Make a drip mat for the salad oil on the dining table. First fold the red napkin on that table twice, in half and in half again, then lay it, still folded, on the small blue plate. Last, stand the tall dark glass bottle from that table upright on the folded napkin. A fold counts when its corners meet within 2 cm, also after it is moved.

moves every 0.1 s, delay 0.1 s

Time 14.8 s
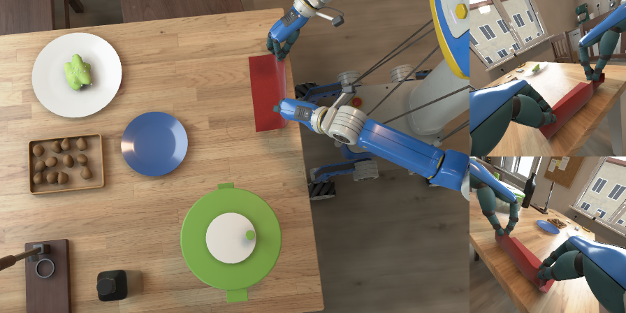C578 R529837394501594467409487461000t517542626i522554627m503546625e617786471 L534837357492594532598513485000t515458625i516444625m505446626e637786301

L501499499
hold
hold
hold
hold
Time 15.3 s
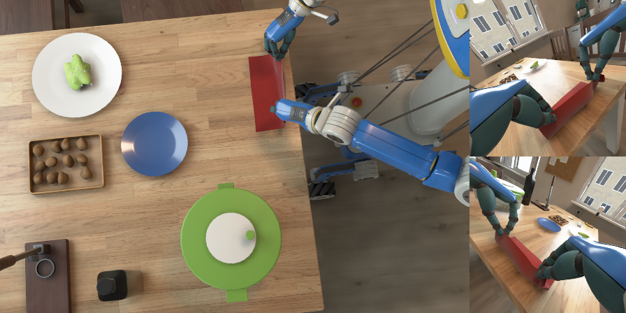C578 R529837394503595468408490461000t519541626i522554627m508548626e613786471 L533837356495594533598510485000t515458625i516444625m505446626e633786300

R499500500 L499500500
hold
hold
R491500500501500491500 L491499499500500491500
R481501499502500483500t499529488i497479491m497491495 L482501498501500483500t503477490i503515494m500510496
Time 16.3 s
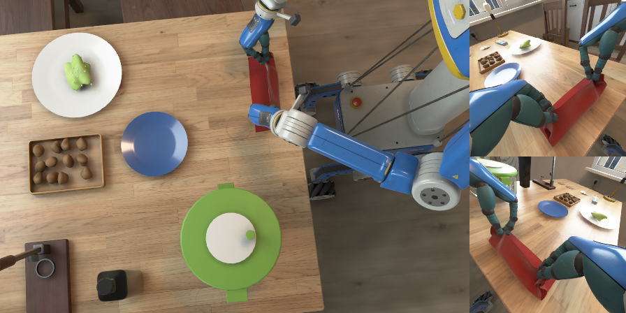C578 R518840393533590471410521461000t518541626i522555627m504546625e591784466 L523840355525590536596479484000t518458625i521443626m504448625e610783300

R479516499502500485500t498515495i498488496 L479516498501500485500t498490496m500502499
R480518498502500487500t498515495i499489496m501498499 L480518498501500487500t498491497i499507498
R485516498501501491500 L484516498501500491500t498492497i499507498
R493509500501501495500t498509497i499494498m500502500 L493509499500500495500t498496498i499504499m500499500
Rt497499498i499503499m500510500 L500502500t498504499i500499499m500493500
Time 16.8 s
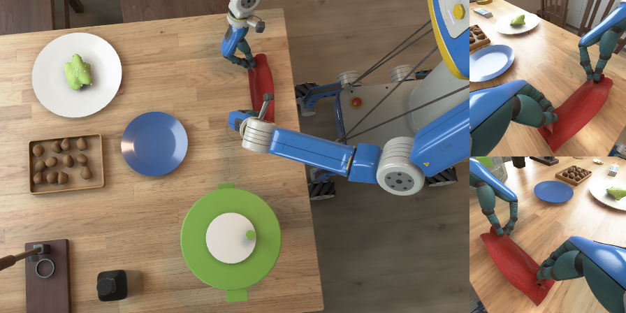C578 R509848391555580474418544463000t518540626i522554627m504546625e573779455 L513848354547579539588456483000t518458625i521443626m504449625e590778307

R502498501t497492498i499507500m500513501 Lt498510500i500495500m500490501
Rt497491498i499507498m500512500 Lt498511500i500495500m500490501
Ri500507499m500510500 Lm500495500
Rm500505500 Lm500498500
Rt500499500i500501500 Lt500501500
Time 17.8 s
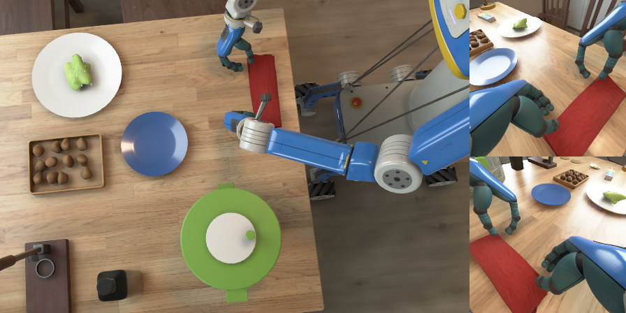C578 R505847391549583473416538463021t515529624i521564625m504565625e571779454 L509848353542583537591461484021t515471624i521435626m504435625e588777308

R493489499498500517500 L492488499498500517500
R503482501498500518500i500504500 L503482500498499518500
R511477501498500519500 L512477501498500519500
R514473501498500521500 L514473502498500521500
R515477501498499521500 L515476502498500521500
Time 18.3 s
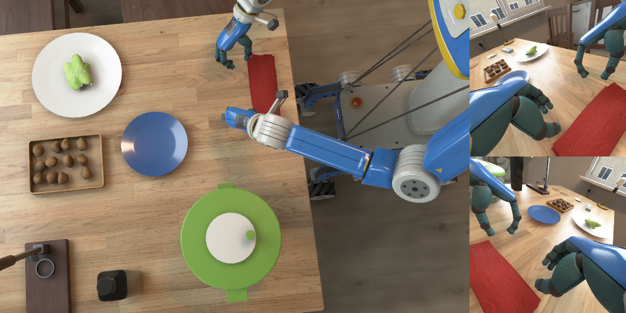C578 R502842391525592471409513462030t515525624i521570625m504570625e581782460 L506842353518592534598487485031t515476624i521430626m504430625e599781303

R515483501497499521500 L515483502499500521500
R516491501497500521500 L515491503498500521500
R517496501497500521500 L516496505498500521500
R519498501498500521500 L518499508498500521500
R520500501498500522500 L519500510498500522500
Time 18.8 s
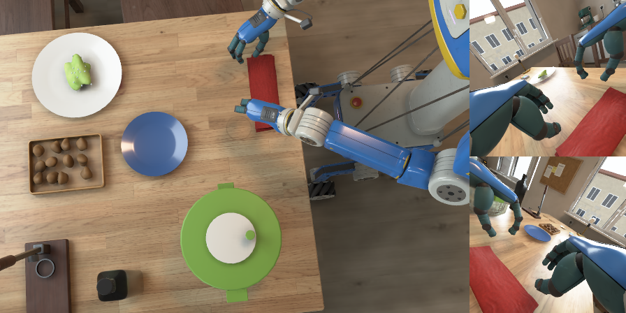C578 R508834391490594466411476462031t515524624i521570625m504570625e601787466 L512834354482594530596523484031t515476624i521430626m504430625e620786303

R520500501498500522500 L520501514498500522500
R521501500498500521500 L520501516498500522500
R522502500497500521500 L521501518498500521500
R524503501497500522500 L522502520498500522500
R524501501497500523500 L523502522498500522500
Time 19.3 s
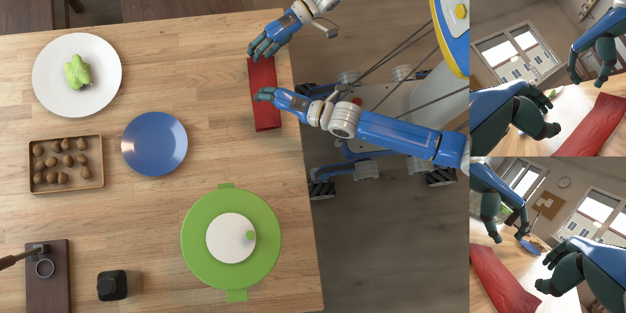C578 R518835392452579462429440464031t515524624i521570625m504570625e622788464 L522834362444579526578560482031t515476624i521430626m504430625e640790316

R524501501498500521500 L522502521498500521500
R516500500499500513500 L514500514499500514500
L505499505
hold
hold
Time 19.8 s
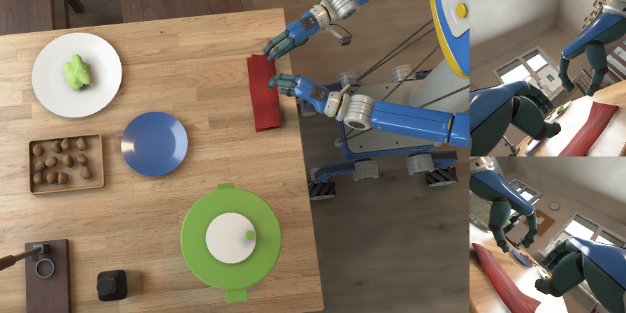C578 R526835392435565460445424466031t515524624i521570625m504570625e632788461 L528835370427564523561577480031t515476624i521430626m504430625e648790328

hold
hold
hold
R502498500 L502497500
hold
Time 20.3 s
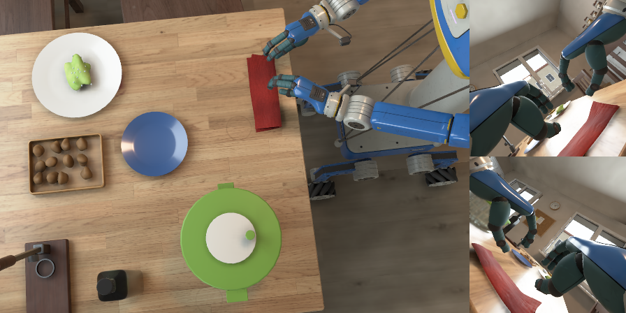C578 R525835392435565460445424466031t515524624i521570625m504570625e631788461 L528835370427564524561577480031t515476624i521430626m504430625e648790327

hold
hold
R479510496500494501500 L492511508500499500500
R460521494499490501500 L484522515500498500500
R464524498500492500500 L484525513
R482522501 L490522506
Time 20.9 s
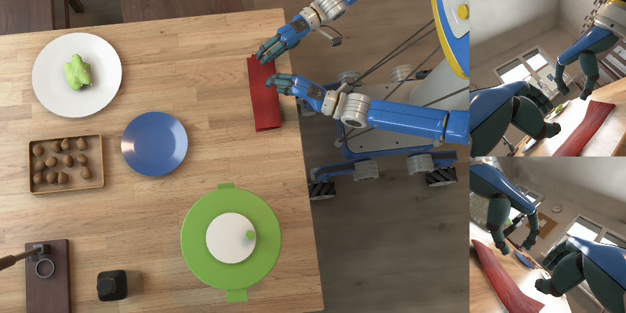C578 R521837391436564457448423463031t515524624i521570625m504570625e619789463 L527837371427564523561577481031t515476624i521430626m504430625e644791332

R496518500 L497518500
R500513498 L500513498
R501508498 L501509498
R500503498 L500504499
R505501500500502500500 L498502498
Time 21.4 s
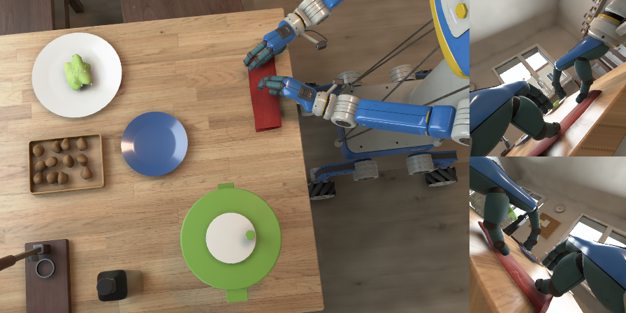C578 R513848390439564453449423461031t515524624i521570625m504570625e609789460 L522848374426564522561577482030t515475624i521430626m504430625e636791334

R511500502500505500500t500498501 L496501496500501500500t500503501
R515500501500507500500 L496500495499502500500
R515500500500507500500 L496500495499503500500t499505501
R515500498500505500500t501496501 L495500495500504500500t499506501
R514500497 L495500496500506500500t498506501
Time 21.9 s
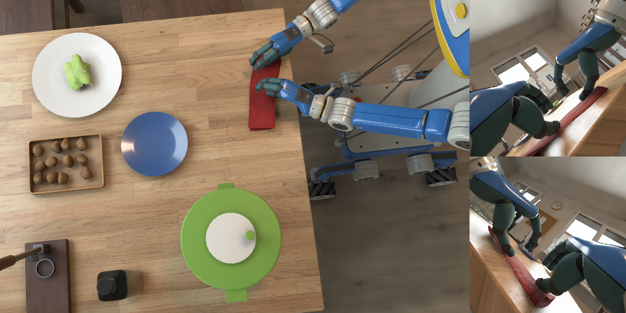C578 R517848391436564458447423465029t515526624i521570625m504570625e617790456 L521848372427564523561577480028t516473624i521430626m504430625e634792332

R513499495500502500500t501495501 L494500496500507500500t498507501
R512500494 L494501496500507499500t498507501
R512500492500501500500t501494500 L494501496500507499500t498507501
R512500491500501500500 L494501496500507500500t498507501
R511500489 L493501497500506500500t498508501
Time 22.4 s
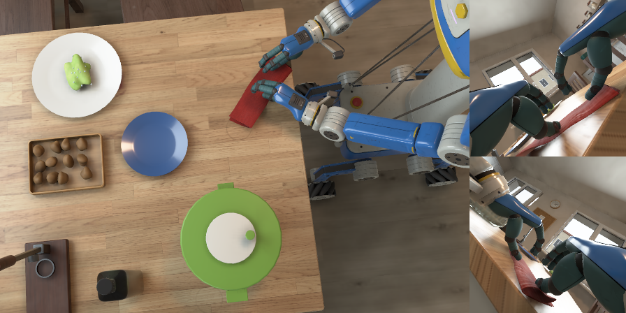C578 R523848389434564461445423467029t515526624i521570625m504570625e625790453 L518848371430564531559577474029t516474624i521430626m504430625e628791323

R510500488500501500500t500494501 L492501497499506500500t497508501
R509500487500501500500 L492501497499505500500t497508501
R507501486 L493502497500505500500
R506501485500501500500t501495501 L493502497500504500500t497508501
R505501485 L492502498499504500500
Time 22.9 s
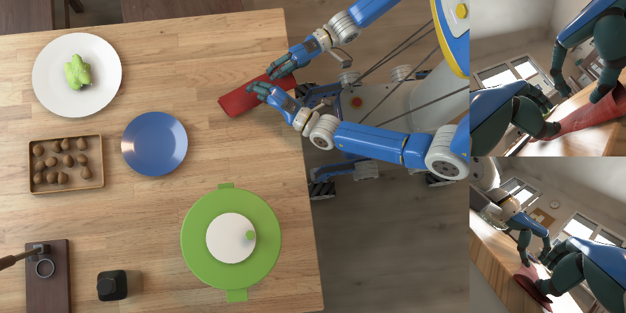C578 R528848382433564462445423468031t515524624i521570625m504570625e629790448 L514848370434564539555577468030t516475624i521430626m504430625e620790316

R503501484 L492502499499503499500
R502501484 L492502499
R501501490t502494501 L494502499500501500500
R501499496 L497500500t496508500
R500487499 L499489500
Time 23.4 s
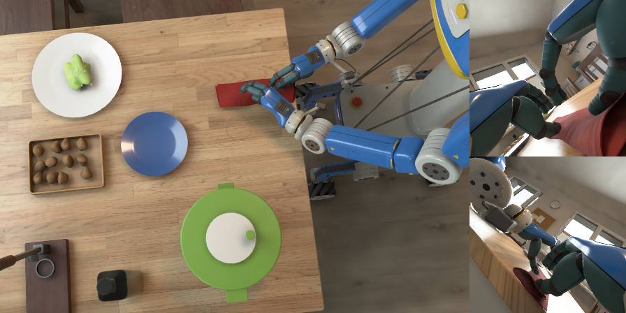C578 R530848375433564462445423469031t514524624i521570625m504570625e630790442 L511848370436564542554577465031t516476625i521430626m504430625e614789314

R501476500 L501478500
R502479501t500499500 L504480500t498503500
R504491503t499504499 L509490500500499500500t502496500
R507498505500500500500 L516497500500497500500t503494500
R509499507 L522499499500495501500
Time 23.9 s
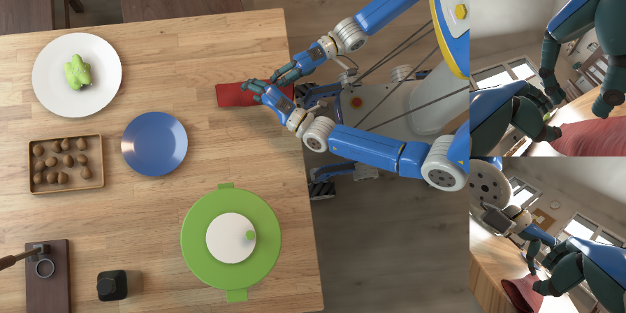C578 R531842375433564462444423469035t516520625i521570625m504570625e634790444 L512842369436565542554576465037t512482625i521430626m504430625e619789311

R513500510500499500500 L530500498500494501500t501497500
R516500512500498500500 L537500498500493500500
R519501514500498500500t500501500 L544501497500491500500
R520502515500498501500 L550502497500490500500
R523503517500498501500 L555503497500489501500
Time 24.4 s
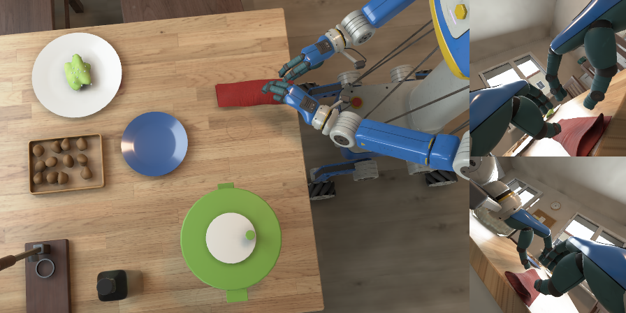C578 R537842380434565461444424467032t515523624i521570625m504570625e638788449 L527842368432565534558576472032t515477625i521430626m504430625e639790316

R523503518500498500500 L555503496500489501500
R515502512 L537502498500493500500
R506500505 L514500499
hold
L498500499500500500500
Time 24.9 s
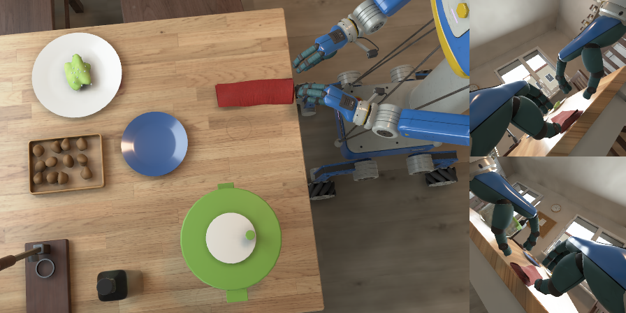C578 R546843387435564460446423466031t515524624i521570625m504570625e643786456 L548844367427564524561576480032t515477625i521430626m504430625e661786327

hold
hold
R498511494t500493500i500508500m500507500 L496511501t500507500i500493500m500492500
R495524488 L491523502
R493528487i500506500m500506500 L489527501i500494500m500494500
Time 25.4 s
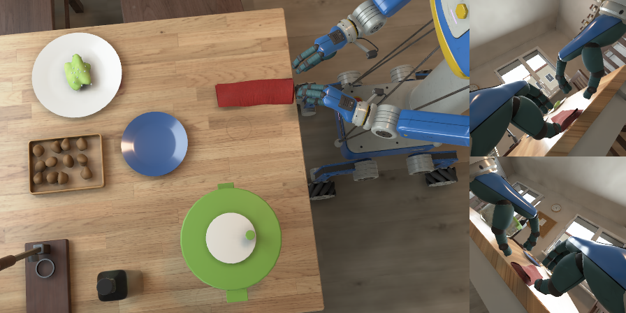C578 R545845386435564460446423466034t515522624i521572625m504571625e642786455 L547845367427564524561577480035t515478625i521429626m504428625e659786327

R493524491500499500500 L490524500
R494519495 L492519500
R495514498 L495514500
R497509500 L498509500
R499505500t500501500 L500506500t500497500i500501500
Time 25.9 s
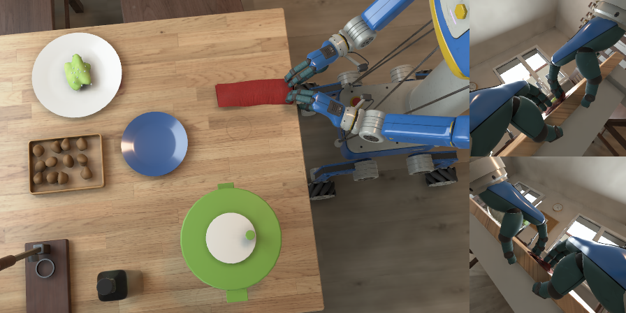C578 R542857382435564459446423466046t515517624i521577625m504577625e632790448 L542857367427564524561577480046t515484625i521423626m504422625e648790329

R501502500t500505500i500497500m500499500 L501503500t501493499i500505499m500501500
R502499500i500495500m500495500 L501500501t500495500i500501500m500505500
R502498499 L502499501
R502498499t500504500i500495500m500495500 L502499501t500497500i500504500m500501500
R502498500i500495500m500495500 L502498501t501487498i500511499m500504499
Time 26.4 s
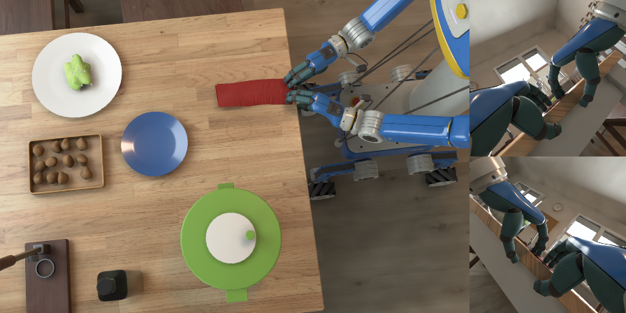C578 R542858382435564459446423466039t516521624i521576625m504575625e631790448 L543858367427564524561577480041t515478625i521421626m504425626e647790330

R502497500t500504500i500495500m500495500 L503498502t500496500i500511500m500506500
R502497499i500494500m500494500 L503498502i500505500
R502498499t499504500i500494500m500494500 L504498501t500500501i500499500m500505500
R502498499t499504500i500494500m500494500 L503498501m500506499
R502497500t500504499i500495499m500497499 L503498501t500498499i500505499m500502499
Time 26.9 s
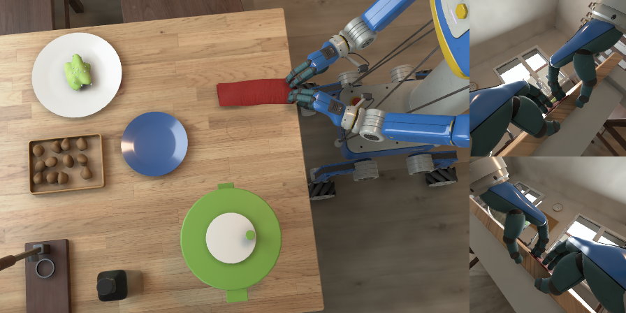C578 R542857382435564459446423466030t516525624i521571626m504570626e632790448 L543857368427564524561577480030t515473624i521426626m504429626e649790330

R502497500t501512496i500489497m500493497 L502497501t501490497i500512498m501505498
Rt500503500i500493499m500493499 L503497501t500496500i500511500m500506500
R501497499i500496500m500496500 L502497501t499499501i500511501m500504501
R502498499t499498502i500497501m500497501 L502498501t499501501i500511500m500508500
R502498499t500501501i500496500m500495500 L502498501t500498500i500503499m500506499
